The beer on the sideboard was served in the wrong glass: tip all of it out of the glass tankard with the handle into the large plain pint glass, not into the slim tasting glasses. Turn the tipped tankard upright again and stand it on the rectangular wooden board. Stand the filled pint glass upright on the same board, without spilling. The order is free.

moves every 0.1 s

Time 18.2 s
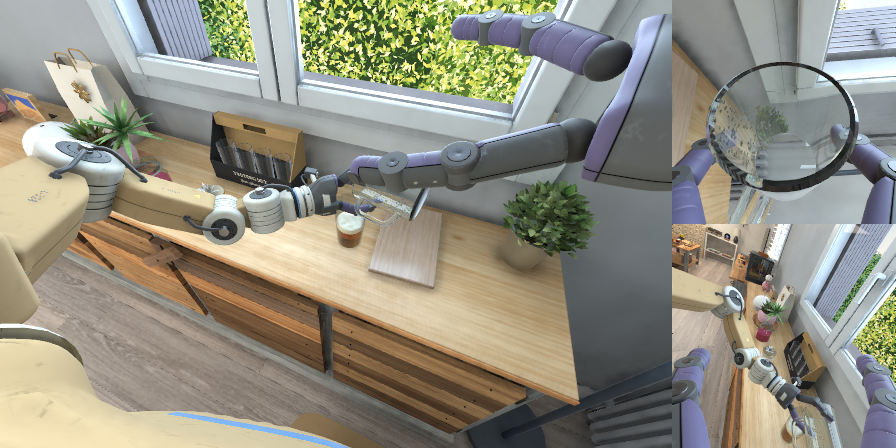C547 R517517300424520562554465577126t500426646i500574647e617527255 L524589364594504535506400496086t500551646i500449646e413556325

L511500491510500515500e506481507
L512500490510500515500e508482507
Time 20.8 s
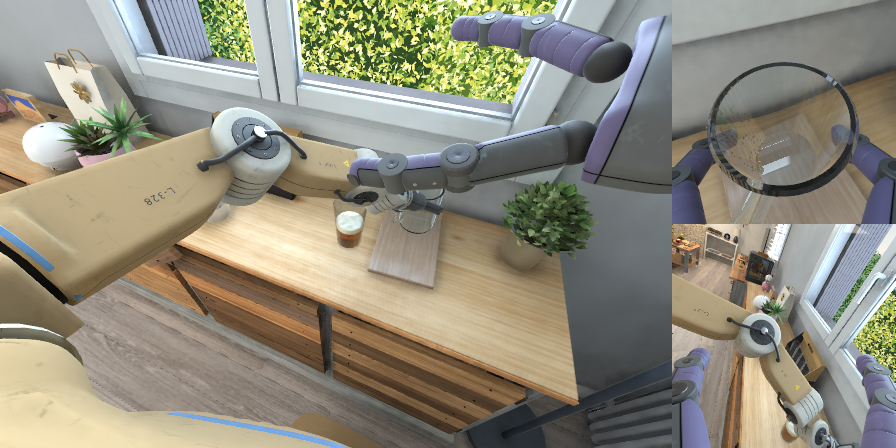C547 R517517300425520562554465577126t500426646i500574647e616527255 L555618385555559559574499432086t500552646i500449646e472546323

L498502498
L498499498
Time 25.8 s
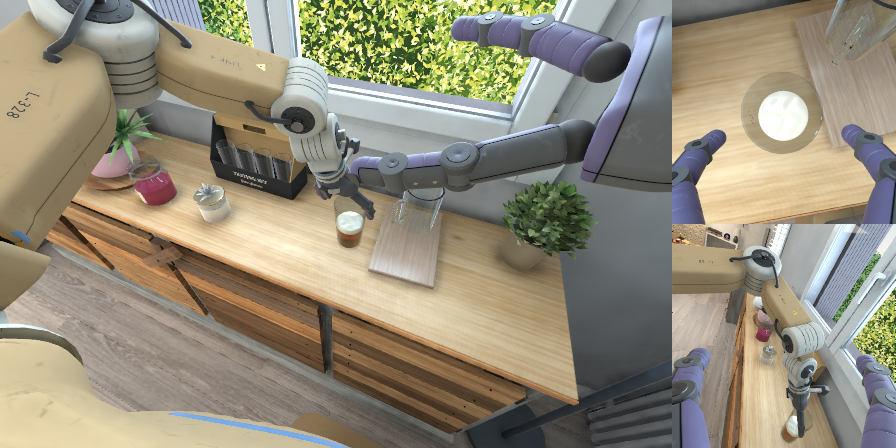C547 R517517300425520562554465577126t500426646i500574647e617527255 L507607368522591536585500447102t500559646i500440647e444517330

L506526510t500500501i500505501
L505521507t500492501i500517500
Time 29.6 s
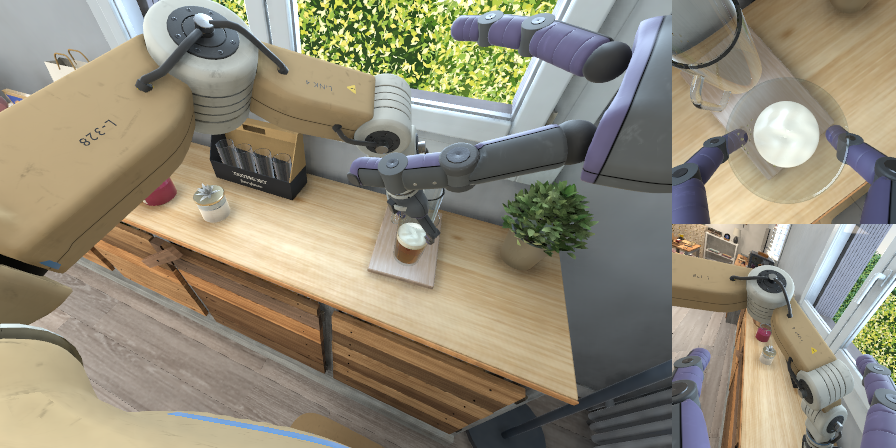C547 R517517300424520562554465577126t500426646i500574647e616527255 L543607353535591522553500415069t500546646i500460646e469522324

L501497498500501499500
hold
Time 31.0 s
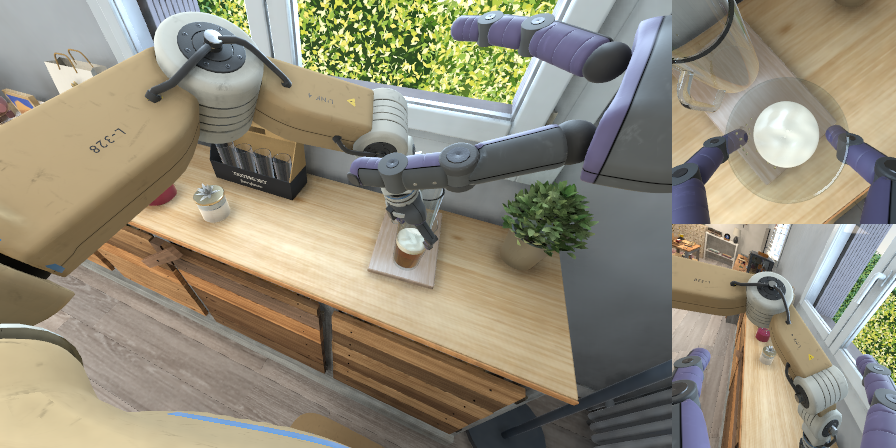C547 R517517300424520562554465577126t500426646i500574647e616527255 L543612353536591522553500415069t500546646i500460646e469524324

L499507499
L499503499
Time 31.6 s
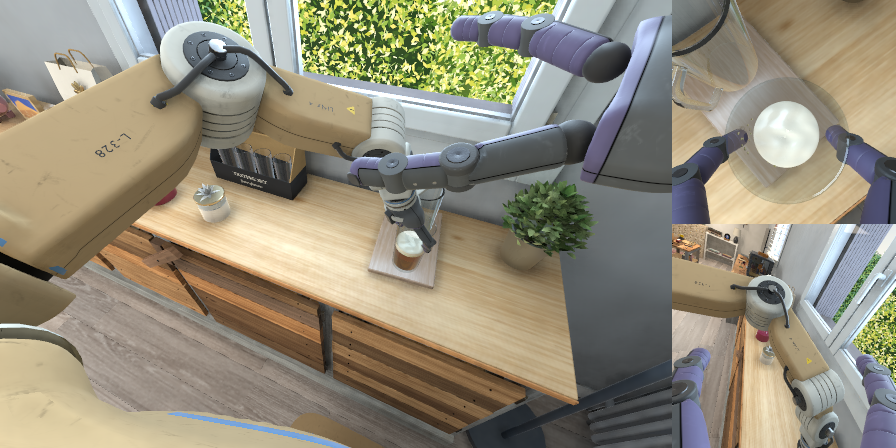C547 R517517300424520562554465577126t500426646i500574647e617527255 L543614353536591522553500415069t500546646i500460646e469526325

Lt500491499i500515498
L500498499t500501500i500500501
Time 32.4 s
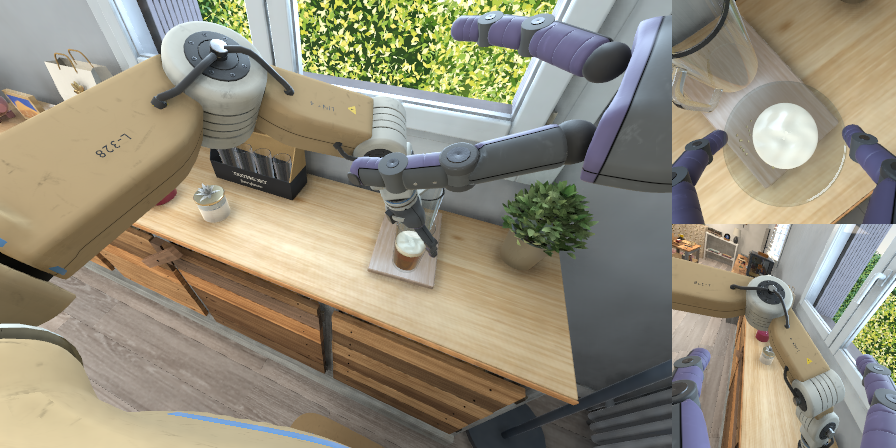C547 R517517300424520562554465577126t500426646i500574647e617527255 L543614353536591522553500415104t500561646i500440646e469526324

L495491497
L492484495
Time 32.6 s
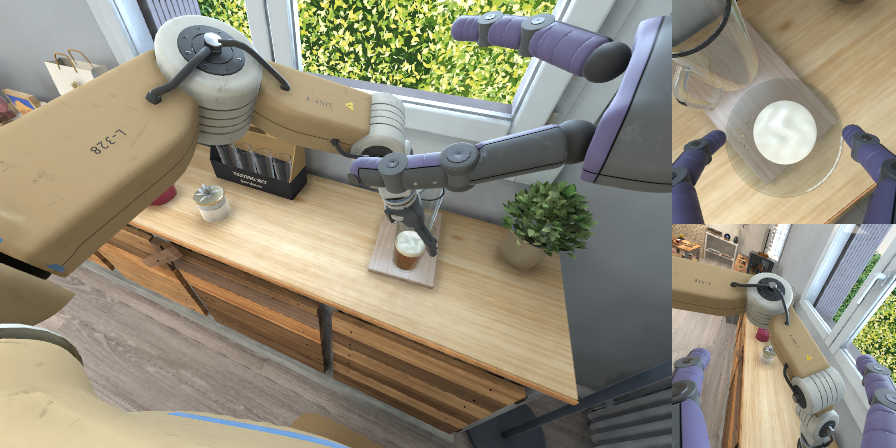C547 R517517300424520562554465577126t500426646i500574647e617527255 L542612353536591522553500415104t500560646i500440646e469525325

L489475494e491480500
L485469490501500499500
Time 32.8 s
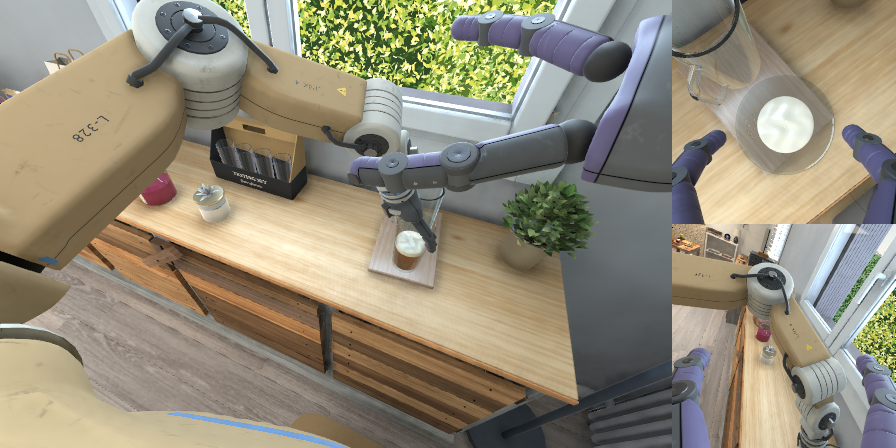C547 R517517300424520562554465577126t500426646i500574647e617527255 L540606351536590523553500415104t500560646i500440646e466521325

L478466486502500497500
L473469483503500495500
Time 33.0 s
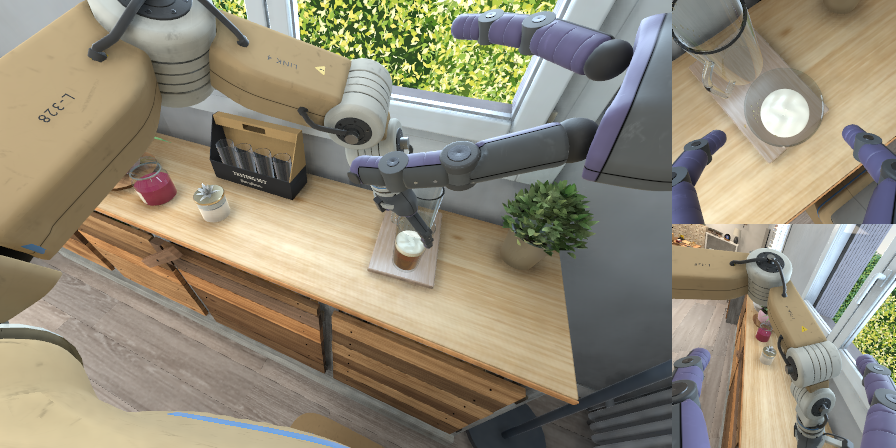C547 R517517300424520562554465577126t500426646i500574647e616527255 L535599348539589525553500415104t500560646i500440646e460515326

L471475482504500493500
L476484485504500493500
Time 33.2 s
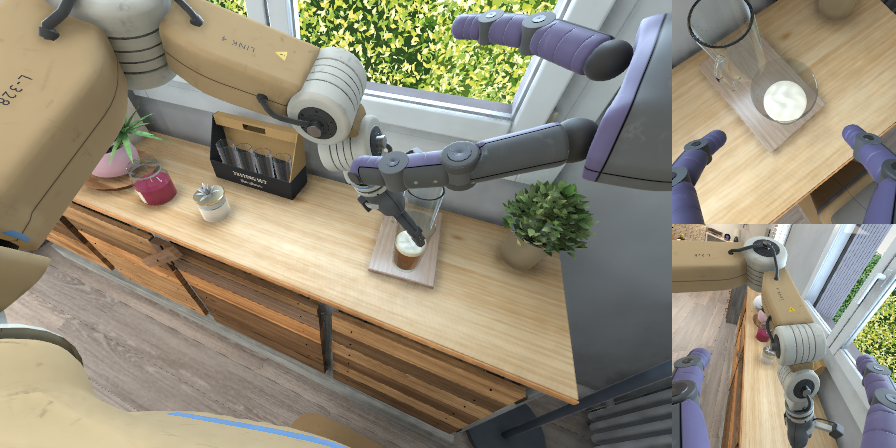C547 R517517300424520562554465577126t500426646i500574647e617527255 L530595345544586528553500415104t500560646i500440646e452511327

L484491490502500495500
L492495494501500498500
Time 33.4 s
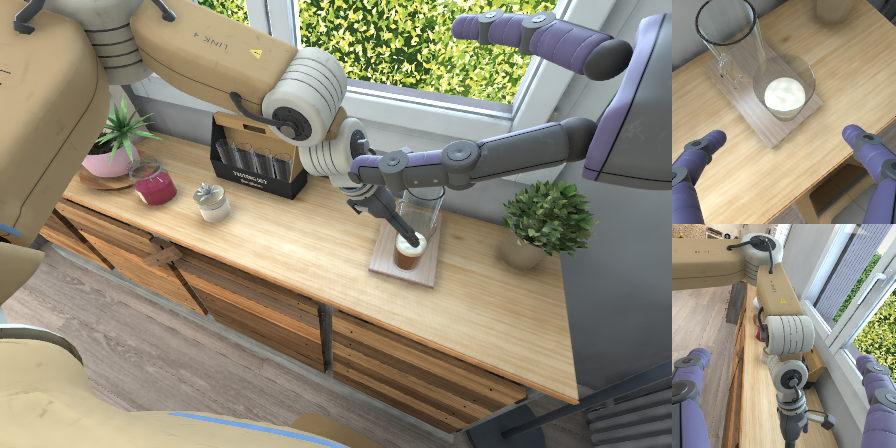C547 R517517300424520562554465577126t500426646i500574647e617527255 L527594344546584529553500415104t500560646i500440646e447510327

L497497497
hold
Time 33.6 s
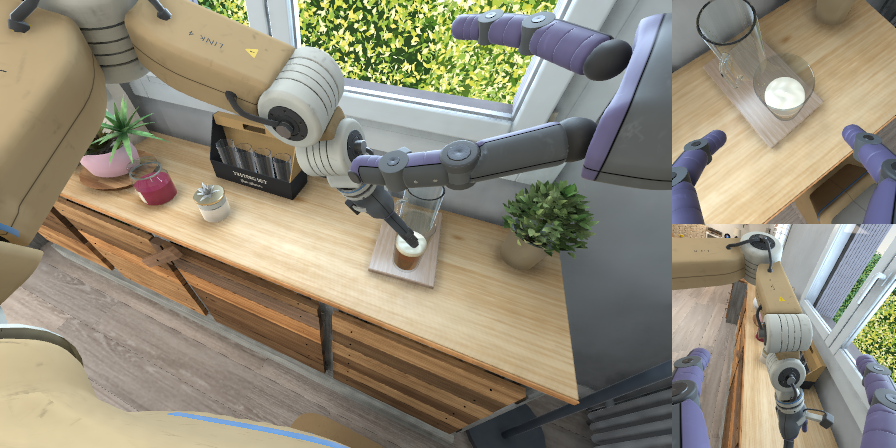C547 R517517301424520562554466577126t500426646i500574647e617527255 L527593343546584529553500415104t500560646i500440646e446510327

hold
hold
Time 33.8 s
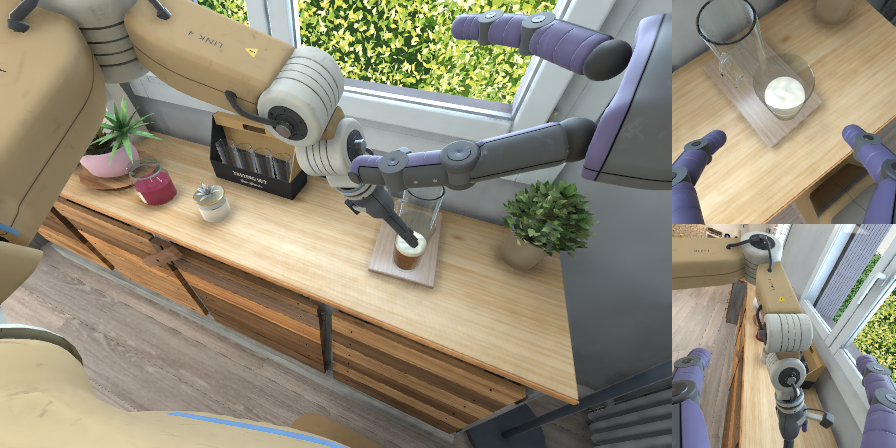C547 R517517300424520562554465577126t500426646i500574647e617527255 L527593343546584529553500415104t500560646i500440646e446510327

hold
hold
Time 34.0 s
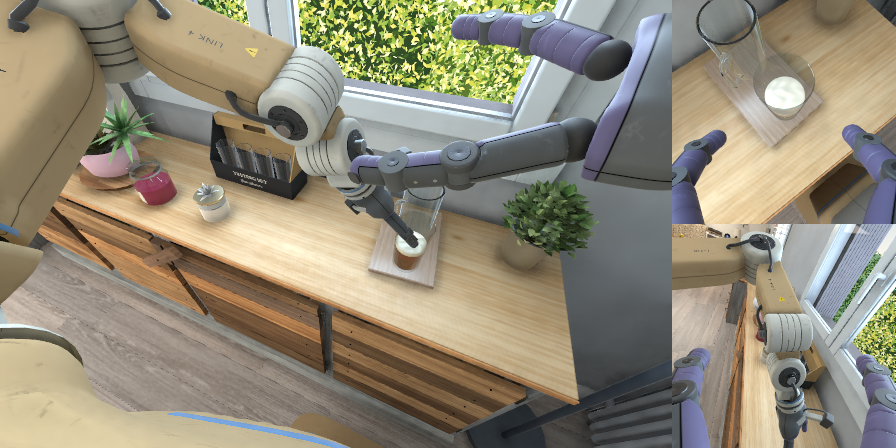C547 R517517300424520562554465577126t500426646i500574647e617527255 L527593343546584529553500415104t500560646i500440646e446510327

hold
hold
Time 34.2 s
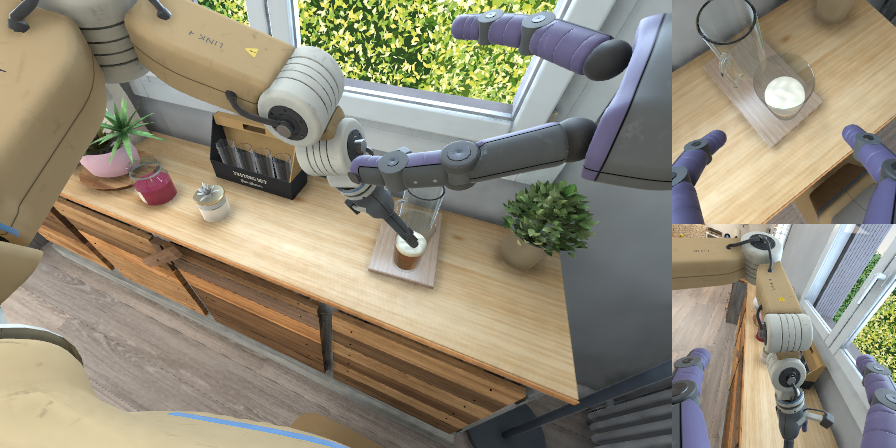C547 R517517300424520562554465577126t500426646i500574647e617527255 L527594343546584529553500415104t500560646i500440646e446510327

hold
hold
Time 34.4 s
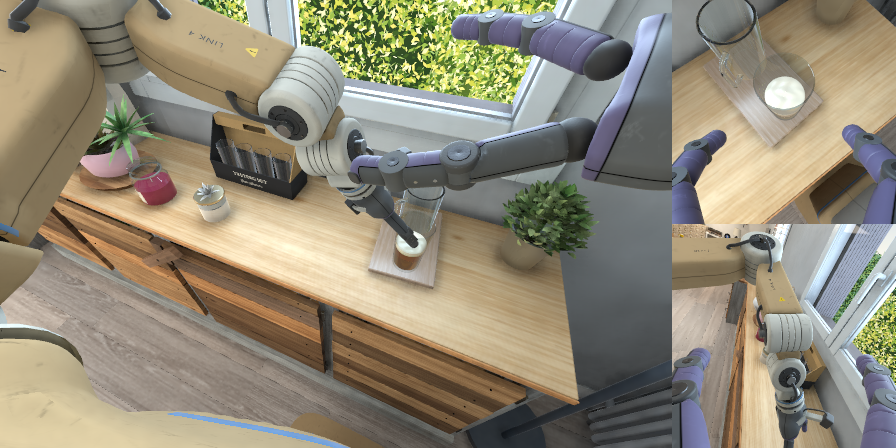C547 R517517300424520562554465577126t500426646i500574647e617527255 L527594343546584529553500415104t500560646i500440646e446510327

hold
hold
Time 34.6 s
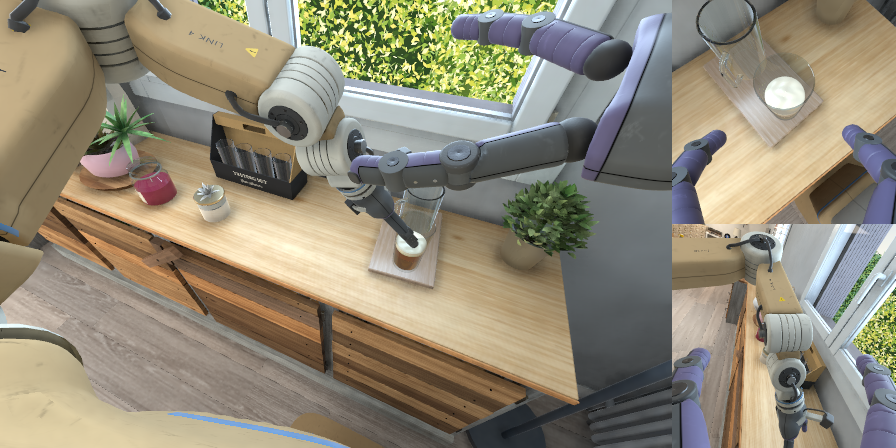C547 R517517300424520562554465577126t500426646i500574647e617527255 L527594343546584529553500415104t500560646i500440646e446510327

hold
hold
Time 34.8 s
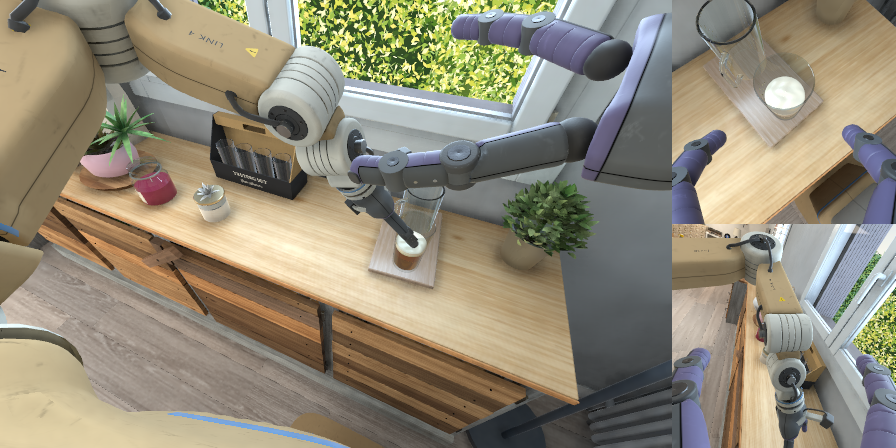C547 R517517300424520562554465577126t500426646i500574647e617527255 L527594343546584529553500415104t500560646i500440646e446510327

hold
hold
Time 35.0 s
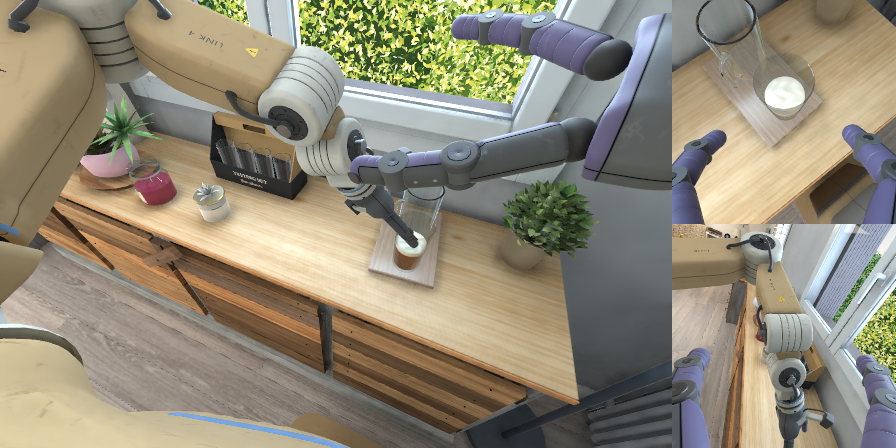C547 R517517300424520562554465577126t500426646i500574647e617527255 L527594343546584529553500415104t500560646i500440646e446510327

done
